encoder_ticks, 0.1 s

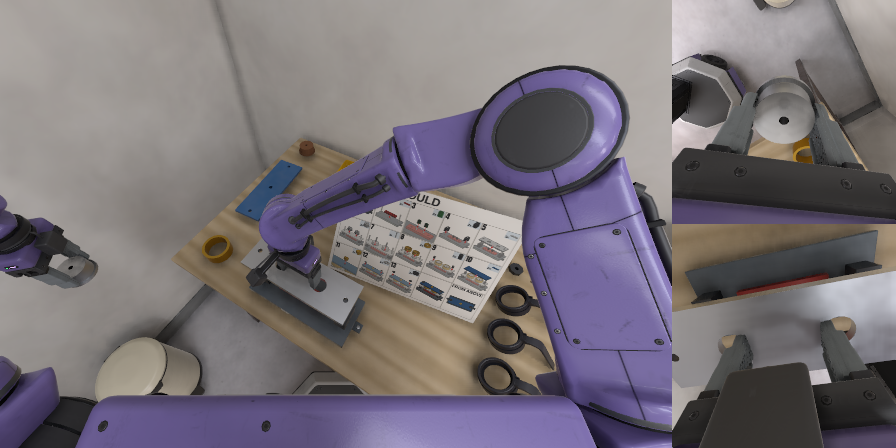R joints 126 -10 52 99 -35 -56 126, 374 83 961, 0 0 -100, -51 -86 0, 70. L joints 148 19 -45 104 28 -49 -123, 365 564 1005, 0 0 -100, 98 22 0, 55. Torso joints 814. Base. Head 0 55. Camera 123 1 1519, 57 0 -82, 0 -100 0
3483,1931,2635,3177,1647,1411,3485,70,3732,2265,1540,3229,2370,1495,645,55,814,0,0,2048,2048,2673

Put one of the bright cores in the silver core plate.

3482,1932,2633,3177,1645,1412,3483,60,3735,2263,1539,3232,2369,1495,645,45,814,0,0,2048,2048,2673
